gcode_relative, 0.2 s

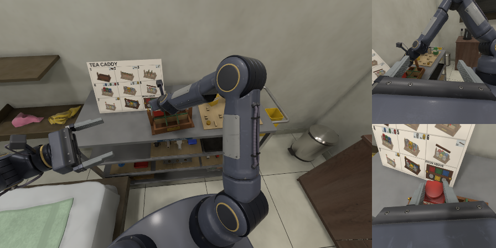R 656 -119 157, 82 13 -56, 15 -99 0, 40. L 364 96 329, 11 -99 -7, -98 -9 -20, 110. Base. Camera 43 -30 691, 58 -25 -77, -39 -92 0

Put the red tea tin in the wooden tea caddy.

T1 G91 G1 X-0.2 Y-0.5 Z-2.0 A0.2 B0.5 C0.5 S26.5
